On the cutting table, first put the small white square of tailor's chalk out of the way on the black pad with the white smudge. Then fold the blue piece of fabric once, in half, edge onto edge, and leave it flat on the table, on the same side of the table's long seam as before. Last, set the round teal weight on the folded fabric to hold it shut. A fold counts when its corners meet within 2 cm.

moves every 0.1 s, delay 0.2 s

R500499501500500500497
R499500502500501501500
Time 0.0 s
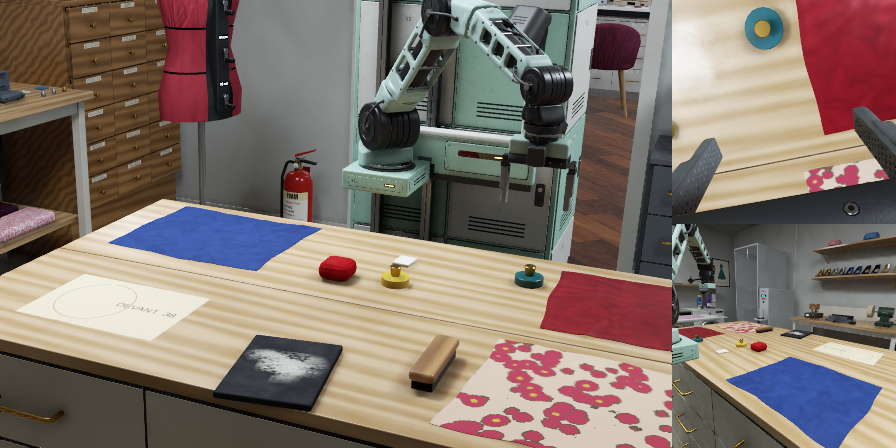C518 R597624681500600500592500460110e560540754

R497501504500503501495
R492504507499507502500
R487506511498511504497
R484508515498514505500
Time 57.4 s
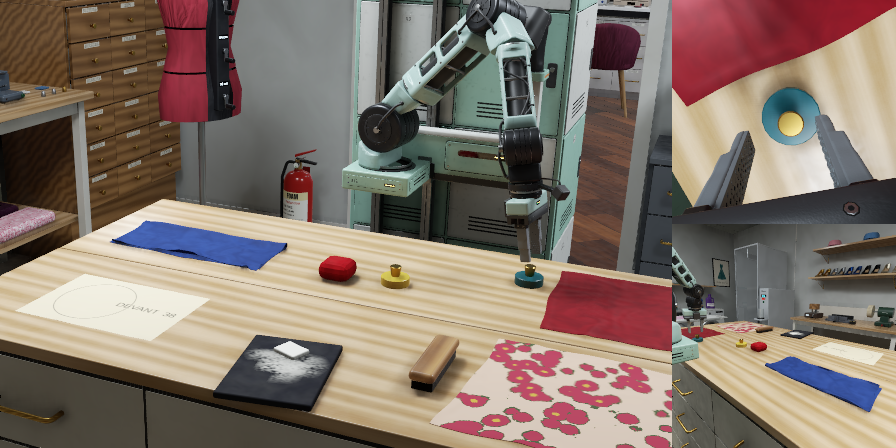C518 R603660704515598491446500416052e587544771

R500500501
R500503500
R499507498
R500512498
R500517498
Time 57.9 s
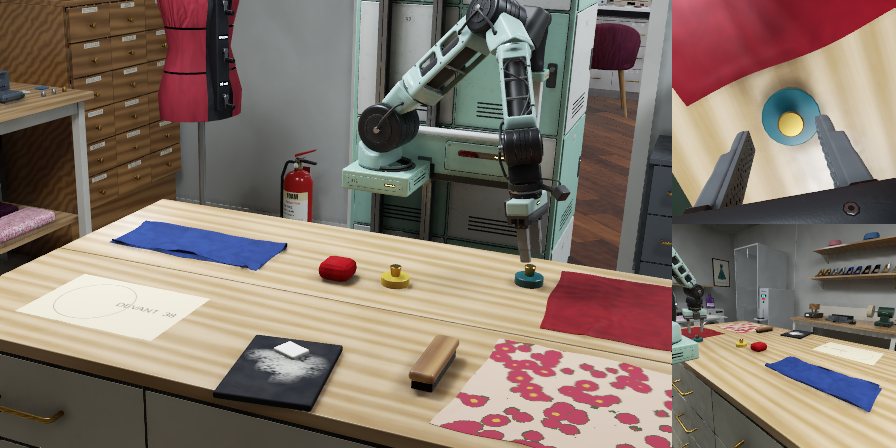C518 R603660704515598491446501416052e587544771

R500516499
R500511500
R500505500
hold
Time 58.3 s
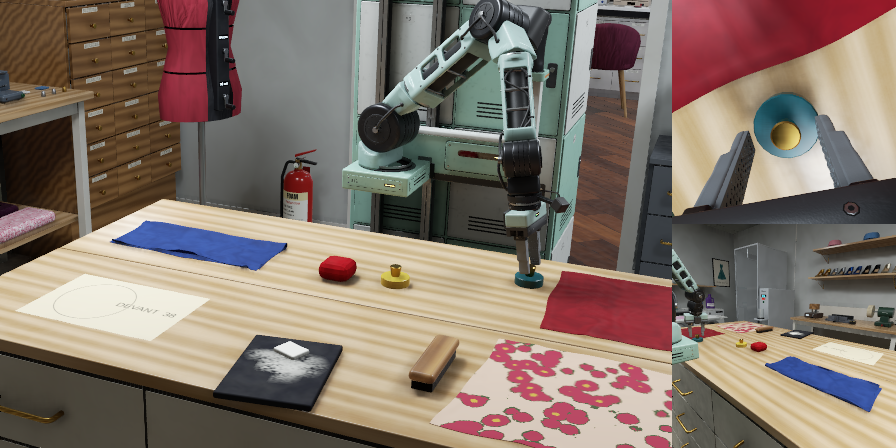C518 R603666702515599491446501416052e589548767

hold
R500499501500500500460
R500499501500500500460
R500499501500500500460
hold
R500500501500500500460
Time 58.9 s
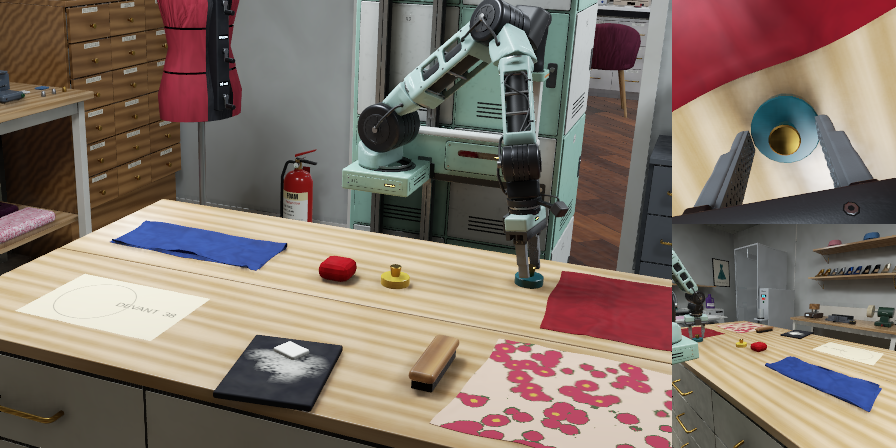C518 R603668702515598491446501416052e589548766

R500500501500500500490
R500500501500500500490
R500497501500500500490
R500492501
R501484500
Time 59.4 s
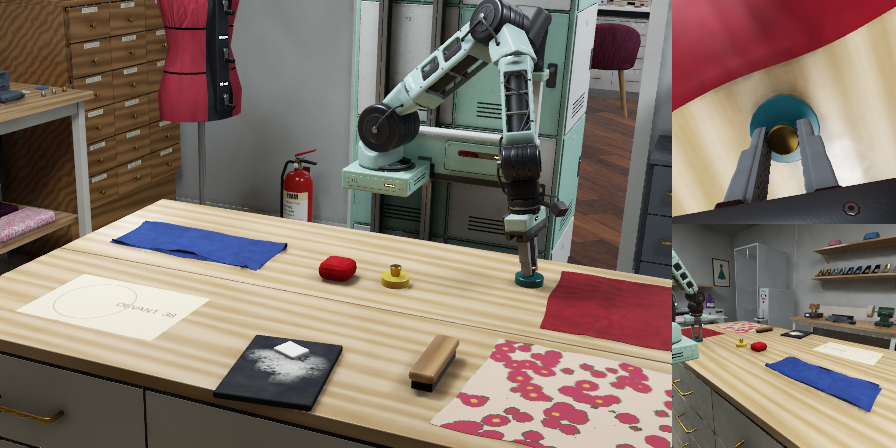C518 R603668702515599491446501416023e589548766

R501477500
R500476500
R500482501
R500489501
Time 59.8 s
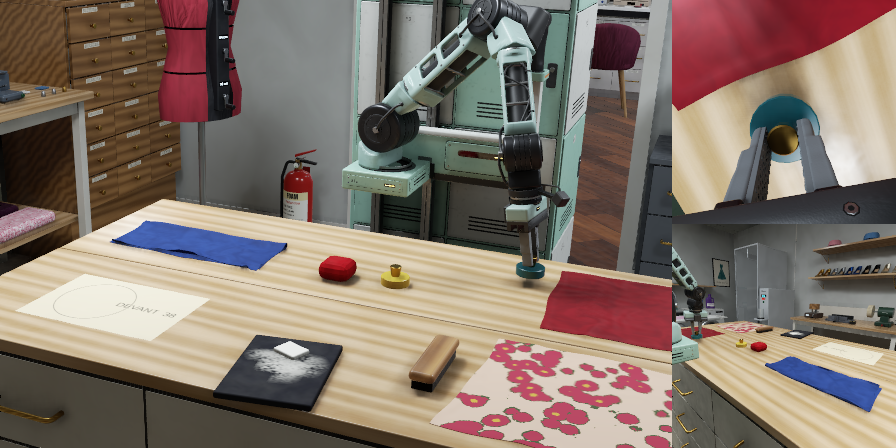C518 R603661703515599491446501416023e588546769

hold
R500498500
hold
hold
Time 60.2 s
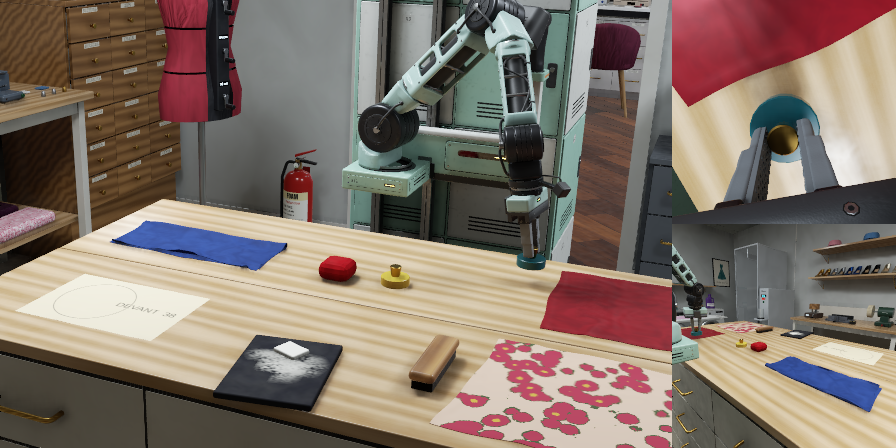C518 R603658702515599491446501416023e586543771

hold
R495494502
R489490504
R477485507
R465483511
R454485514
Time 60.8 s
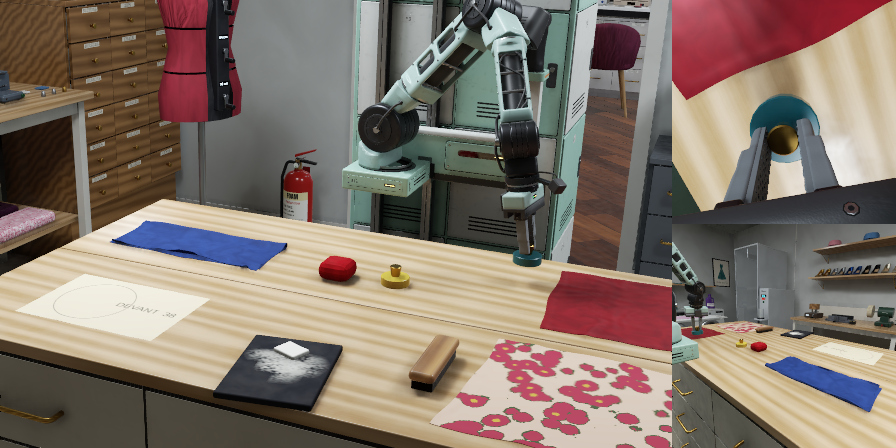C518 R600655703515598491446501416023e585542772

R448491516
R445496517
R445498517e473488502
R443499517
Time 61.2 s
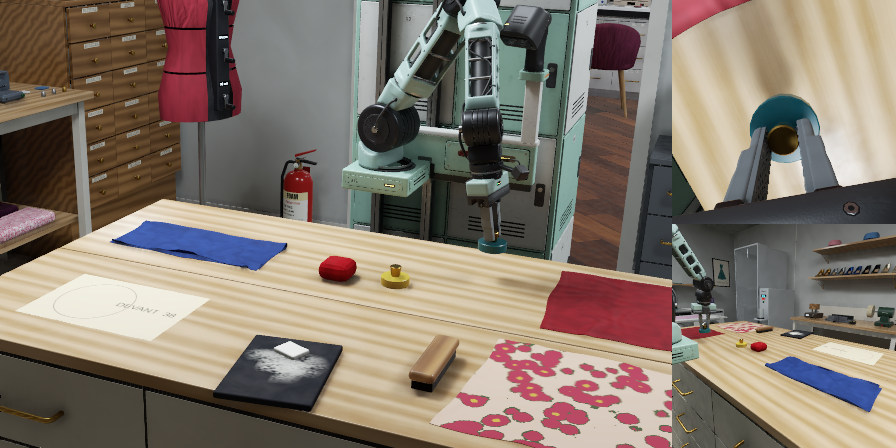C518 R580651708515598491446501416023e573534774

R444500517
R443499517
R445499517
R445499517
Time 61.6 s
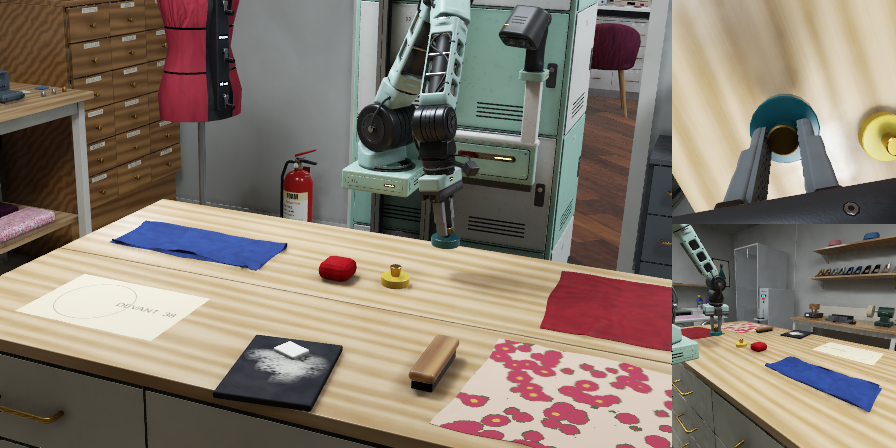C518 R556651714515598491446501416023e561529774

R445499517
R444500517
R444500517e479500493
R443499517e479502491
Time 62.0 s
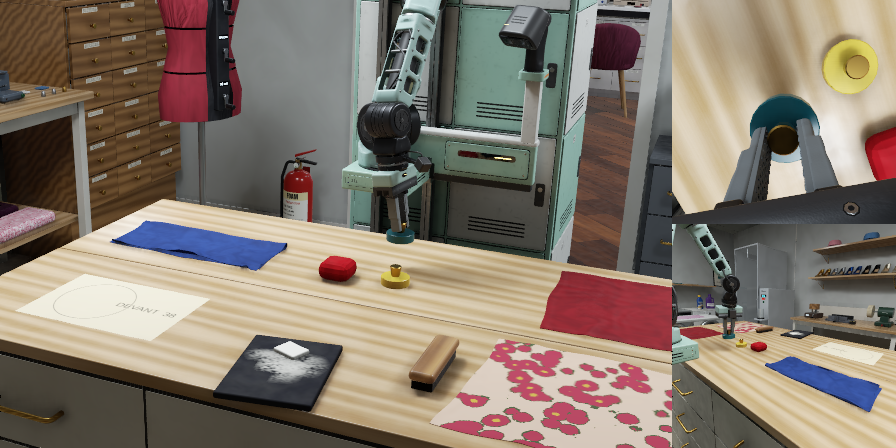C518 R533651720515598491446501416023e550527773

R444499517e478503490
R444499517e477504488
R445499517
R444499517
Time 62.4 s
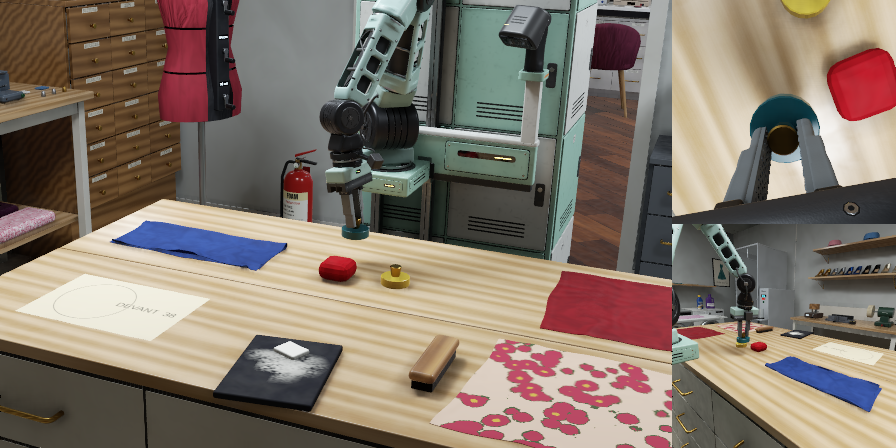C518 R509651727515598491446501416023e540527769

R444500517
R444500517
R444499517
R445499517
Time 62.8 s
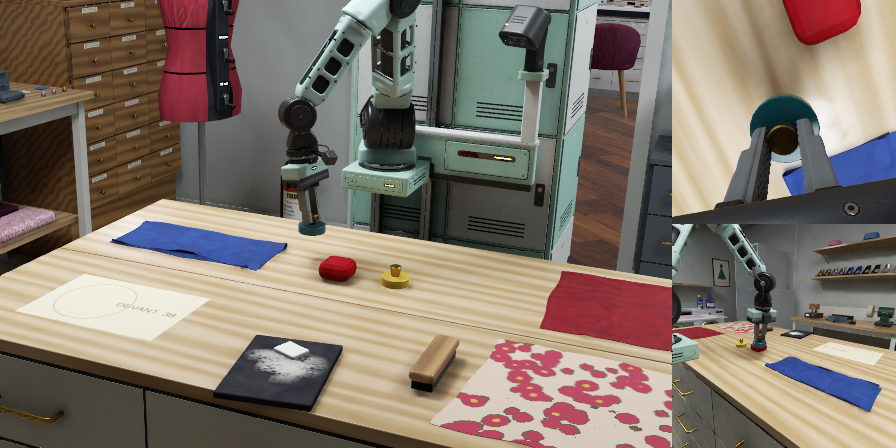C518 R485652733515598491446501416023e530530763

R445499517e467516486
R444499517e465518487
R444499517e463519490
R446501516e462519493
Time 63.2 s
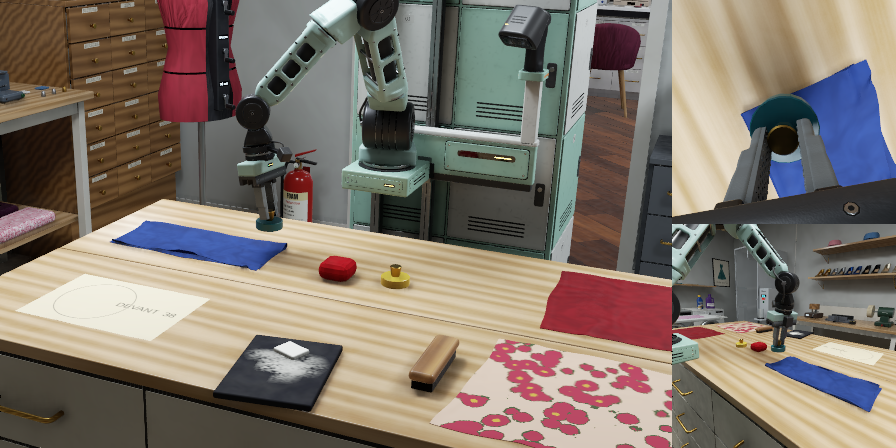C518 R462652739515598491446501416023e516535757

R449504516e462521494
R453511515
R458517513
R466522511
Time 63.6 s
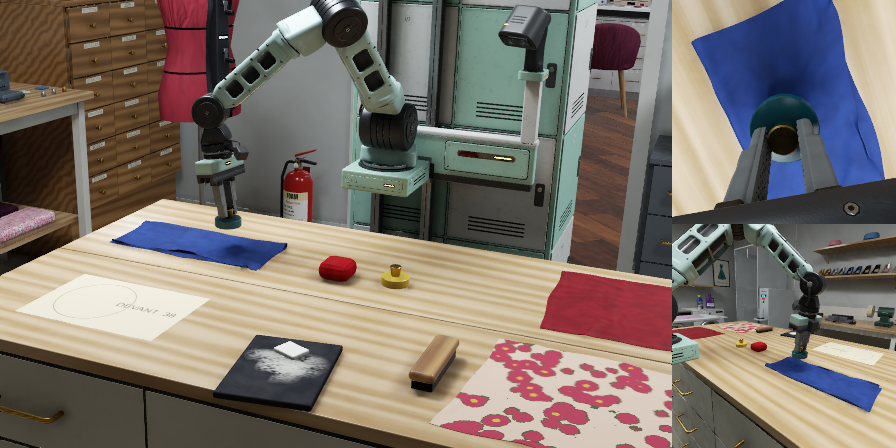C518 R439654745515598491446501416023e501544753

R473523509
R484520505
R491515503
R497509501
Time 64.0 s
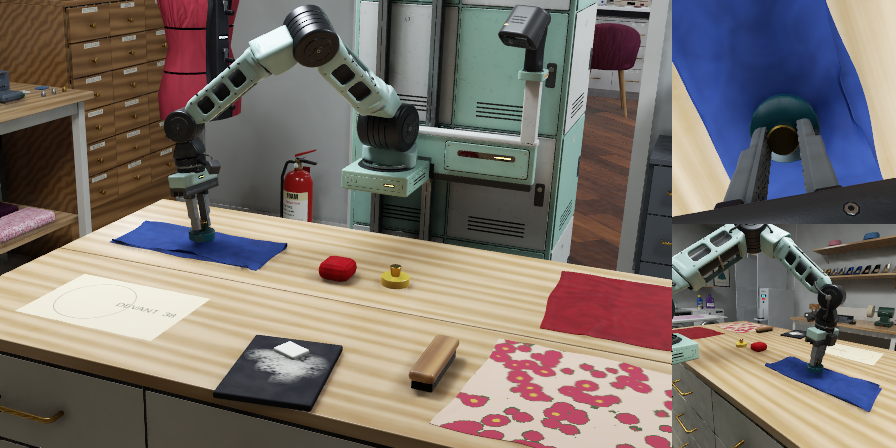C518 R425664748515598491446501416023e486554751

R500503501
R501500501
hold
hold
hold
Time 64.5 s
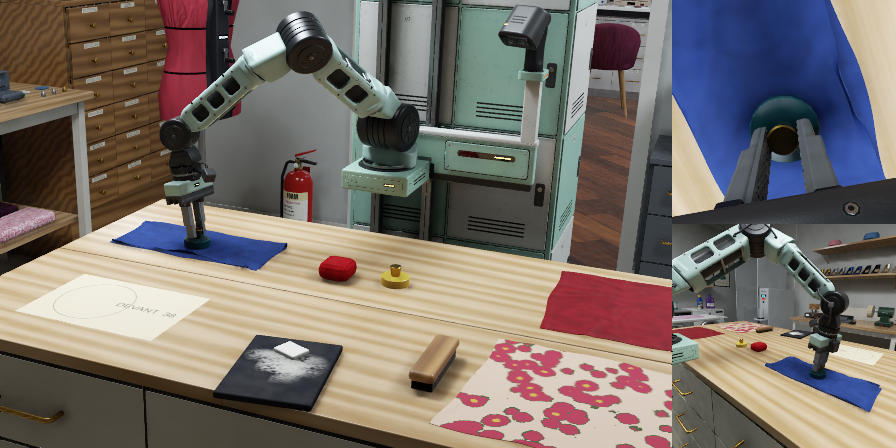C518 R423667749515598491446501416023e483558750

R501498500
hold
hold
hold
R501499501500500500529
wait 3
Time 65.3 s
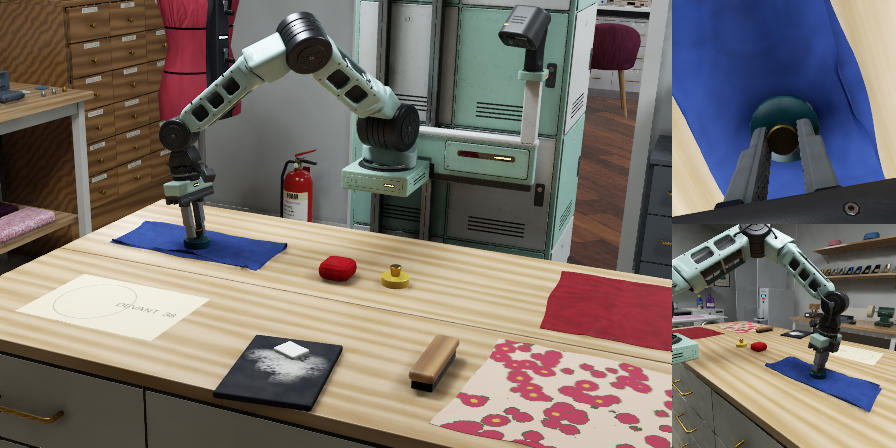C518 R423667748515598491446501416023e483558750

hold
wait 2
R502496500
R502491501
R502479501
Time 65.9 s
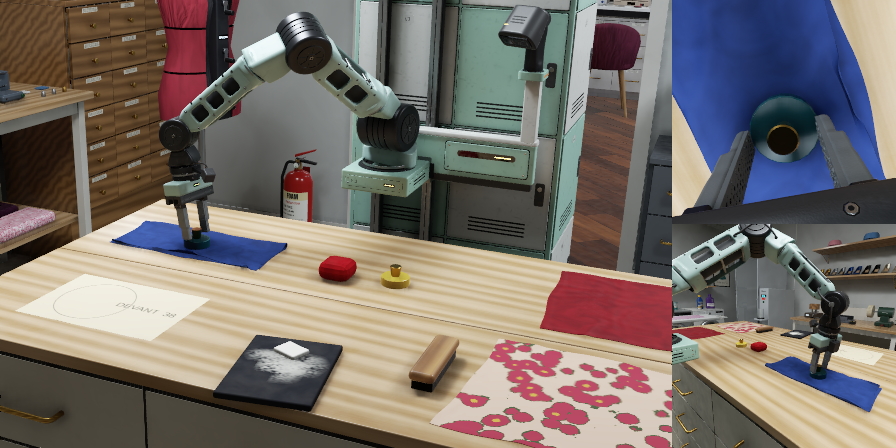C518 R423667749515598491446501416052e483558750

R501467501
R501457500
R501454500
R501453500
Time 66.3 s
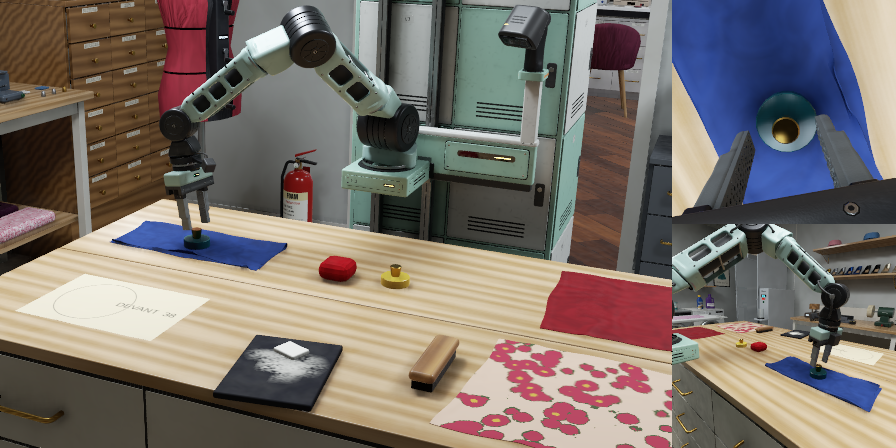C518 R423660749515598491446501416052e485554752

R501456500
R502467501
R501477501
R501488501
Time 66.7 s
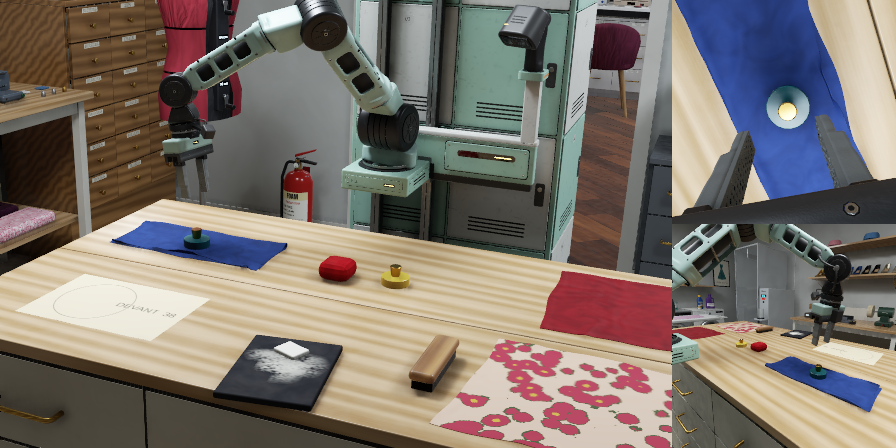C518 R423641748515599491446501416052e491546757

R501495500e501500498
Re501501497
hold
hold
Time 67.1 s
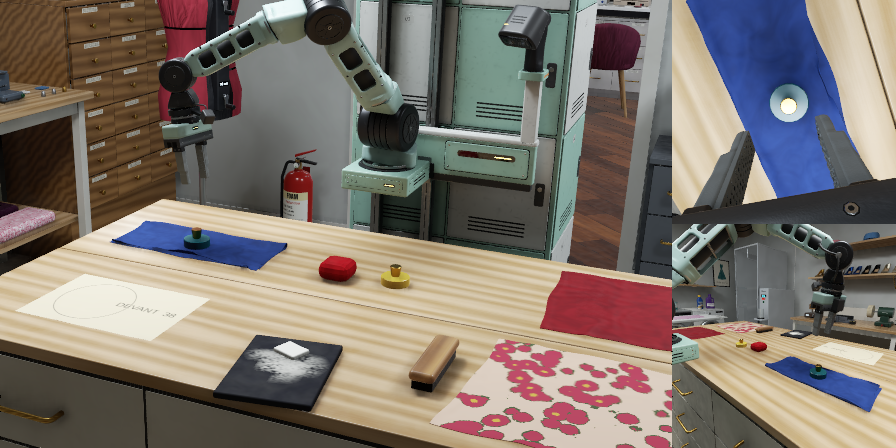C518 R423635749515599491446501416052e493544758

hold
hold
hold
hold
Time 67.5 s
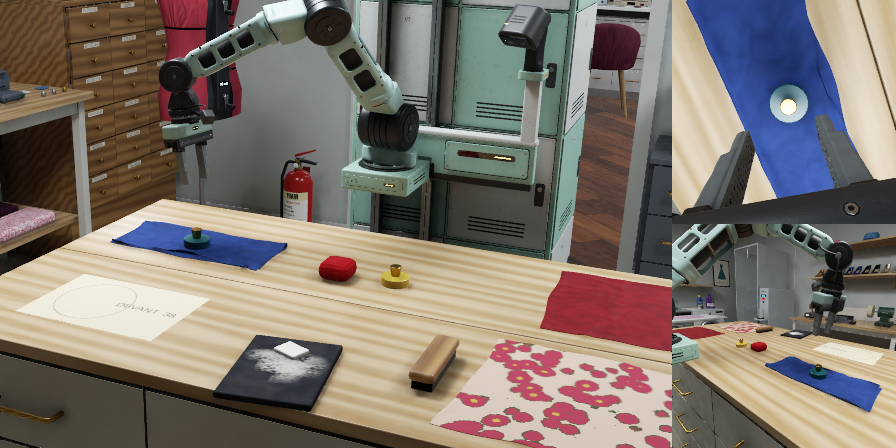C518 R423635749515598491446501416052e493544758

hold
hold
hold
hold
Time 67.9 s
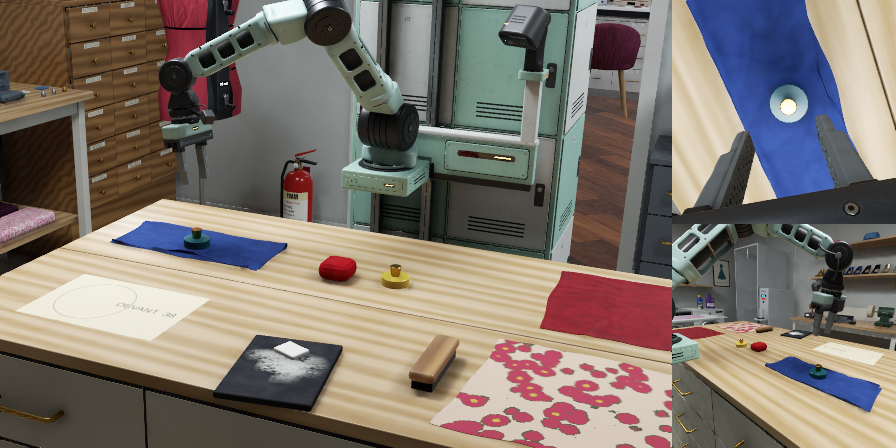C518 R423635749515598491446501416052e493544758

done
